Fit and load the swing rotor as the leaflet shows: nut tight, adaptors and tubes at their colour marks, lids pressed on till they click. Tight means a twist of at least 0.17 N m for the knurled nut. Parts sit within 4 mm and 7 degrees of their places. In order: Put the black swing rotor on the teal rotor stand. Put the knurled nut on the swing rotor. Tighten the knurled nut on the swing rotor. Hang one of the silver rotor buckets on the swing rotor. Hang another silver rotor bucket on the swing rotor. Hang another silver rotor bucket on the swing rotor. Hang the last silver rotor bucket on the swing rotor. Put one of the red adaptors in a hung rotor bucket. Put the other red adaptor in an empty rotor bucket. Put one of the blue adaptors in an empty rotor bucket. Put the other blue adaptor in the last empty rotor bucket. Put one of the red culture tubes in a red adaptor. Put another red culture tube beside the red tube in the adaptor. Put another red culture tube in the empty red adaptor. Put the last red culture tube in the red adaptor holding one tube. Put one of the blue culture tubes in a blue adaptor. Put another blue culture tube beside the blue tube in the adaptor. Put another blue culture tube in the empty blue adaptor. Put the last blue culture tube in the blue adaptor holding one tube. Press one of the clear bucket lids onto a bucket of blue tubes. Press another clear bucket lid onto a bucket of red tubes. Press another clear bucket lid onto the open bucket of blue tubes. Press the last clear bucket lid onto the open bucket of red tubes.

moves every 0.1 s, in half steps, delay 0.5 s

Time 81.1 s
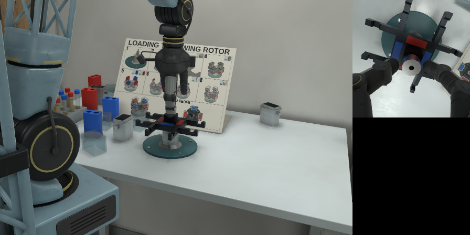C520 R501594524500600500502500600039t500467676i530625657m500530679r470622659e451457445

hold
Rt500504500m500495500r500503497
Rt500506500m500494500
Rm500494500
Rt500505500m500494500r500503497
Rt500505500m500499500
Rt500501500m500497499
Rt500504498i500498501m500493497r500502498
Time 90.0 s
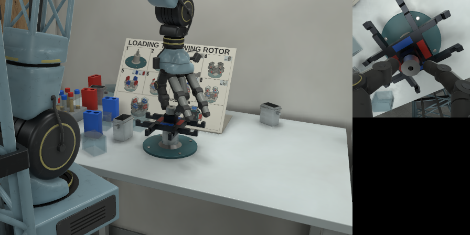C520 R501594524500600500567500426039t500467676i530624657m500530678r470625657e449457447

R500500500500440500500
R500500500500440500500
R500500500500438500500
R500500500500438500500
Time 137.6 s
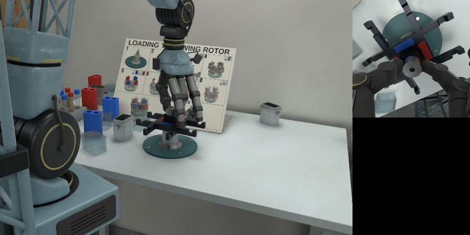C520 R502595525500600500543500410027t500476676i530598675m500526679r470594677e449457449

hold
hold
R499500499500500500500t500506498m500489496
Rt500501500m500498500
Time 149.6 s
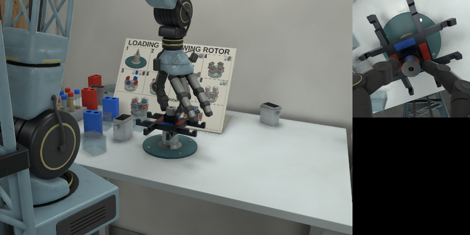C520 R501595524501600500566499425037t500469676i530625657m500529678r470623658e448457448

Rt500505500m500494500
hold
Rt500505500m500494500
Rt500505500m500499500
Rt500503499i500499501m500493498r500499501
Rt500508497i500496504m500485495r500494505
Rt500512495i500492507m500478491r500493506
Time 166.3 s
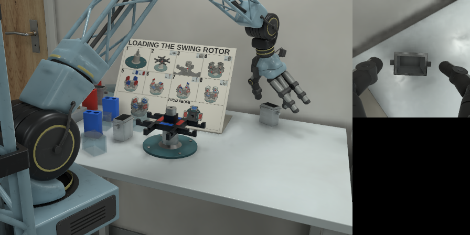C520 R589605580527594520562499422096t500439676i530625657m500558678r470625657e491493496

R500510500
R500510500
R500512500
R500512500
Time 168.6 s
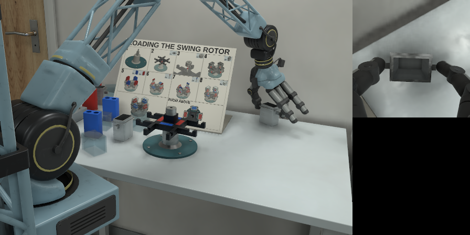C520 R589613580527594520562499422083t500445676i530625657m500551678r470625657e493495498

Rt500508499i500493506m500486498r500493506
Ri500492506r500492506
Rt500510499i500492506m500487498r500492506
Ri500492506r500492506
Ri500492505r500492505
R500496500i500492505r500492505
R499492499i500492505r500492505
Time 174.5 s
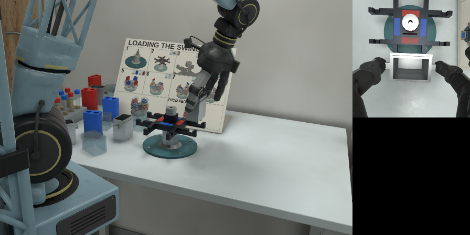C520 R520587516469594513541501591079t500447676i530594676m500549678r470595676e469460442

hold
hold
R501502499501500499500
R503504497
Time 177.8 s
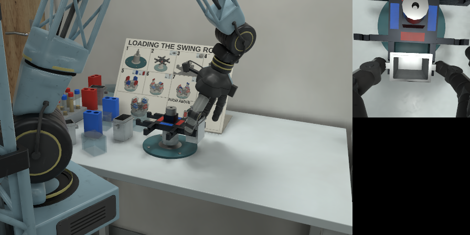C520 R520603516470594514541499591079t500447676i530594676m500549678r470595676e477463445

R500498500
hold
hold
hold
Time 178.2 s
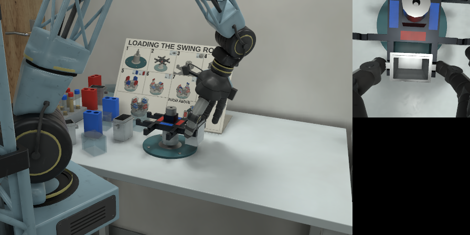C520 R520605516470594514541499591079t500447676i530594676m500549678r470595676e478464446

hold
hold
Rt500506500m500490499
Rt500502500m500497500
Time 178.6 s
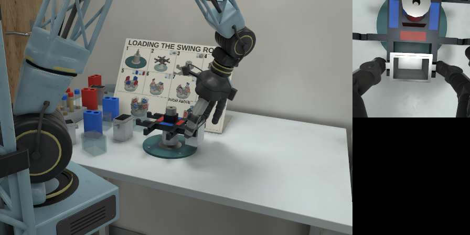C520 R520605516470594514541499591079t500447676i530594676m500549678r470595676e478464445

Rt500499500m500501500
hold
Rt500499500m500501500
Rt500499500
Rt500485500i500530481m500498500r500530481
Rt500489500i500527483m500493499r500527483
Rt500494501i500515491m500488499r500515491
Rt500502500i500493504m500487498r500493505
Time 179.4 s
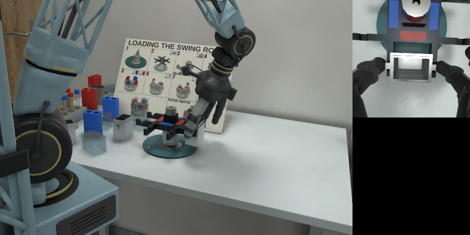C520 R520605516470594515541499591082t500446676i530594676m500551678r470595676e478464445

Ri500492506m500488499r500492506
R500494497t500504499i500509493m500513500r500509493
R500484497499500499500i500512491m500515500
R499470499499500496500i500512491m500516499
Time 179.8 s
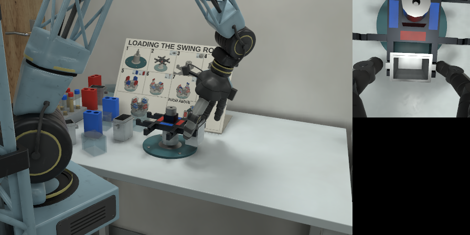C520 R520605516470594515541499591091t500436676i530618662m500550678r470618662e478464445

R497460500497500494500m500506500
R496446501495500494500m500499500
R490436507493500493500
R472432514492500485500m500497500
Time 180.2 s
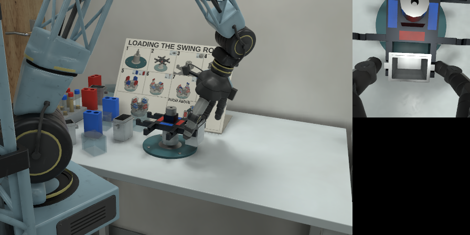C520 R520604516470594514541499591090t500439676i530617663m500552678r470617663e477463445

R454436520490500480500
R432456526489500475500
R419478533489500473500
R411490532487500471500
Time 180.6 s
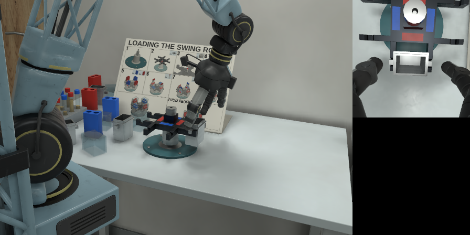C520 R520594516474596512541500591098t500440676i530625657m500561678r470625657e468460443

R408494532487500471500
R408500532489500473500
R409504534490500474500
R411514532490500477500
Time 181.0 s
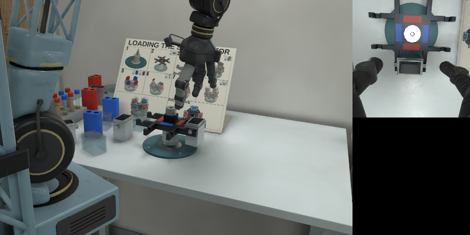C520 R509583520490599505541500591096t500440676i530625657m500559678r470625657e451456439

R415524531491500478500
R423536529493500480500
R431540525492500483500
R441544521495500486500
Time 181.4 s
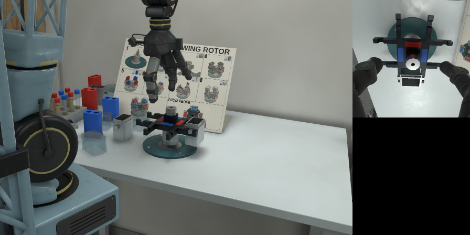C520 R490583527511599496541499591096t500440676i530625657m500559678r470625657e443455438

R449544519498500489500
R463542512498500491500
R477540510
R488536505499500499500
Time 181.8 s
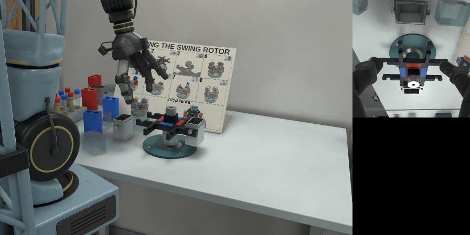C520 R472588533527596490541498591096t500440676i530625657m500559678r470625657e445457448

R496528501
R500522500
R501514499
R500506500
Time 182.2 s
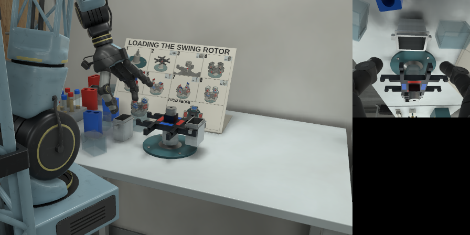C520 R463598537535593487541497591096t500440676i530625657m500559678r470625657e448460459

hold
hold
Rt500499500
R501502499t500502500m500496500
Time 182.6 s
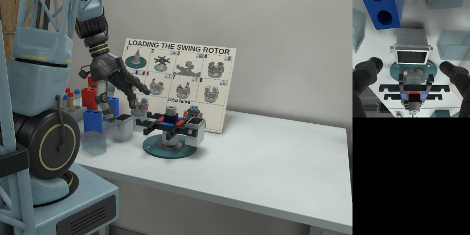C520 R462604537536592487542497591096t500440676i530625657m500559678r470625657e450461463

R501506499t500501500i500499501m500497500
R500510500t500504500i500497503m500492500r500498502
R500510500t500502500i500499500m500498500r500500499
R500512500t500501500m500497500r500500499
R500512500i500502498m500502500
R500512500t500501500m500501500r500505496
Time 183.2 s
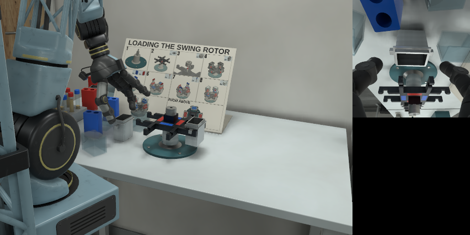C520 R462604537535593487542497591094t500440676i530625657m500558678r470625657e450461463

R500510500r500505496
R500510500
R501512501e511504509
R501512501
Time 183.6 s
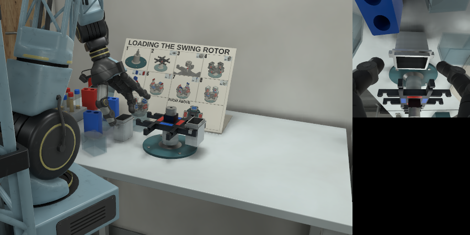C520 R462607538535593487542497591088t500442676i530623658m500554678r470621661e451462465

R500510500
R499510499
R501510499
R503508500
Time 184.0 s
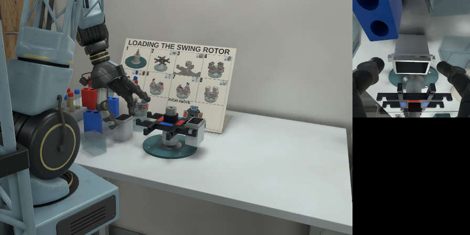C520 R462609538535593487542497591089t500442676i530625657m500554678r470624657e452463467

R500506500
R500504500
hold
hold
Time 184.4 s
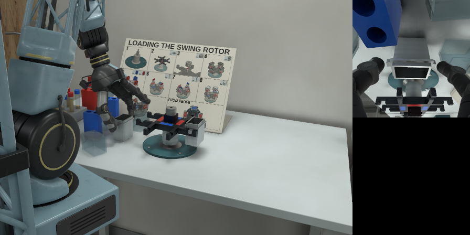C520 R462612538535593487542497591089t500443676i530625657m500554678r470625657e453464469

Rm500499500
Rt500504500m500495500
Rt500505500
Rm500495500
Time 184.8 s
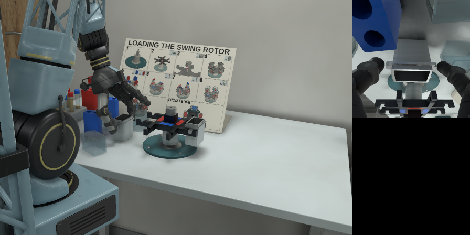C520 R462613538535593487542497591089t500443676i530625657m500554678r470625657e454464470

Rt500505500m500499500
Rt500501500i500499501m500497500
Rt500504500i500495504m500492500r500497502
Rt500507500i500493506m500487499r500493506
Ri500493506m500487499r500493506
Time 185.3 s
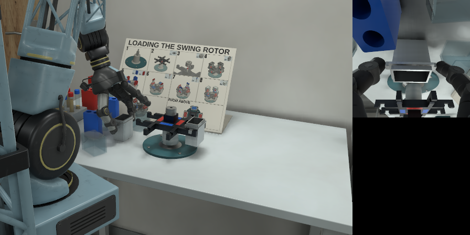C520 R462613538535593487542497591082t500446676i530625657m500551678r470625657e454464470

Rt500509499i500492506m500487498r500492506
Ri500492506r500492506
R500496500i500492506m500487499r500492506
R500490500i500492505r500492505
R500482500i500492505r500492505
R500474500i500492505r500492505
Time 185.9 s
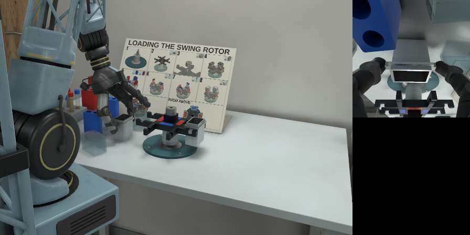C520 R462613538535593487542497591079t500447676i530618662m500549678r470619662e454464470

R500464500i500492505r500492505
R501454501i500493504r500492504
R503446500
R503438500
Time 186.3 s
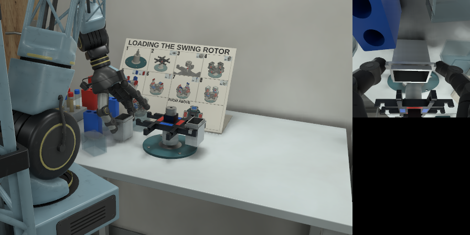C520 R462612538535593487542497591079t500447676i530608669m500549678r470609669e453463468

R514438498i500498501r500497501
R529444493
R542460487500498500500
R549474486
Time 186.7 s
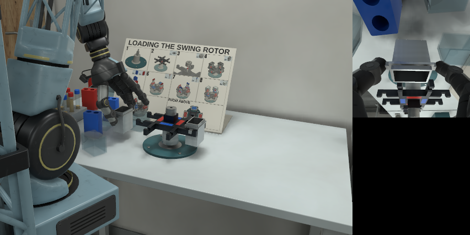C520 R462603538535593487541497591079t500447676i530600674m500549678r470599675e450460461

R550482484
R546482485499500499500
R540488485
R536494489
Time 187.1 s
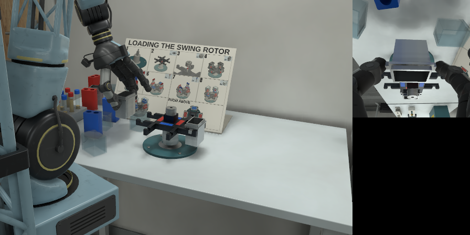C520 R467591537535593487541497591079t500447676i530598675m500549678r470596676e446457452

R527504494
R514512498
R504514499
R501512499
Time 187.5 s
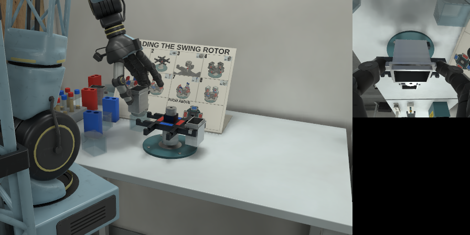C520 R477587534535593487540497591079t500447676i530598676m500550678r470596676e445457448

R500506500500498500500
hold
hold
hold
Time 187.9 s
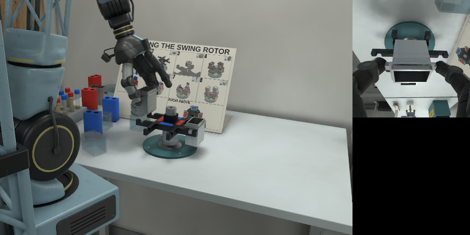C520 R482589533536593487540497591079t500447676i530598676m500550678r470596676e447457448

R500500500
R500502500503500500500
R501506499504500502500
R501508499504500502500
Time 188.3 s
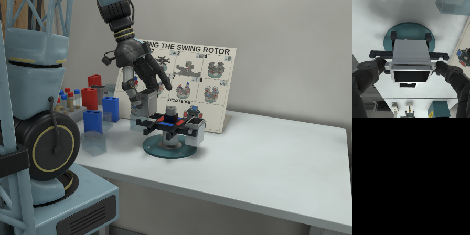C520 R482590533536593487540497592079t500447676i530598676m500550678r470596676e447457449

R500510500504500502500
R500510500
R501510499
R501510499
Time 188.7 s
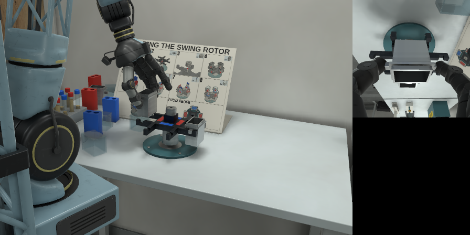C520 R482590533536593489540496592079t500447676i530598676m500550678r470596676e447457448

R499510499
R497510500
R500510500
R503510500
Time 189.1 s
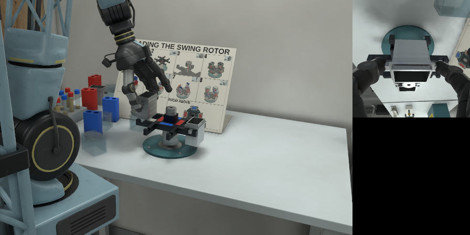C520 R482593533535593491540495592079t500447676i530598676m500550678r470596676e447457449

R500508500
R499508501
R500510500
R500510500
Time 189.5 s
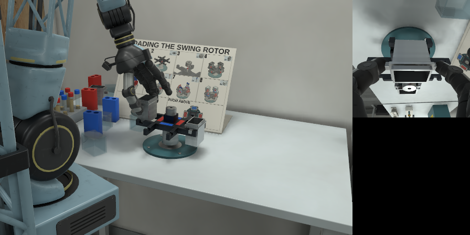C520 R482595533535593490540495592079t500447676i530598676m500550678r470596676e448457450

R500508500
R500510500
R501510499
R500510500
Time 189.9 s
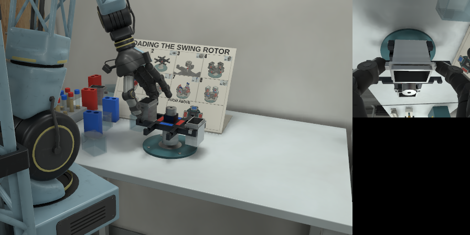C520 R482597533535593491540495592079t500447676i530598676m500550678r470596676e449458452

R499510499
R500510497
R501510499
R500510500
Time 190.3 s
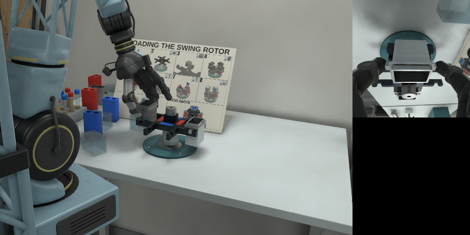C520 R482600533535593490540495592079t500447676i530598676m500550678r470596676e450458453

R500510500
R500510500
R500510500
R500508500
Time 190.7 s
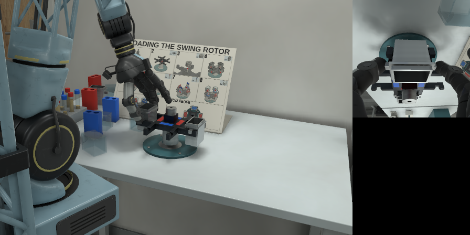C520 R482602532535593490540495592079t500447676i530598676m500550678r470596676e451459455

R500506500
R500504500
R500502500
R500498500
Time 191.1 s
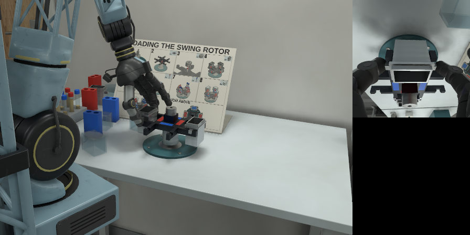C520 R482604532535593490540495592079t500447676i530598676m500550678r470596676e452459456

hold
R500500500
hold
hold
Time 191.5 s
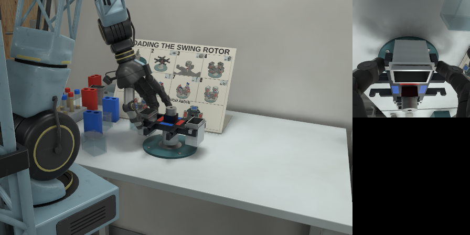C520 R482605533535593490540495592079t500447676i530598676m500550678r470596676e453460457

hold
Rt500505500m500492499
Rt500501500m500499500
Rt500499500m500501500
Rt500501500m500499500
Rt500501500m500499500
Rt500486501i500527482m500497500r500529481
Rt500489501i500523485m500492500r500525485
R500498500t500494501i500510493m500488499r500512493
R500490500i500495504m500489499r500492505
R499480499t500499499i500504497m500513500r500503497
R500504500t500502499i500510491m500519500r500511491
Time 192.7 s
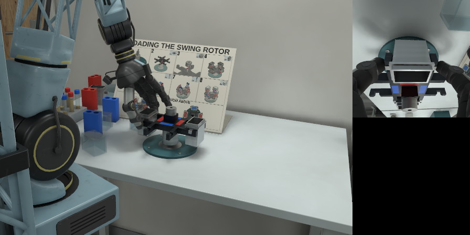C520 R482606533535593491540495592083t500445676i530602673m500551678r470600674e453460457

Rt500503499i500508493m500519500r500512491
R501512501i500505496m500506499r500507495
Ri500505496
Rm500498500
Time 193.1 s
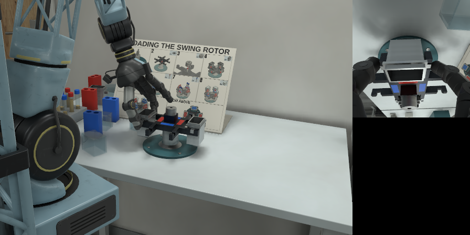C520 R482603533535593491540495592084t500437677i530614666m500544678r470612667e452459455

R500496500t500498500i500504496m500501501
R499488499
R500476500500500503500m500501500r500502498
R500466500501500504500
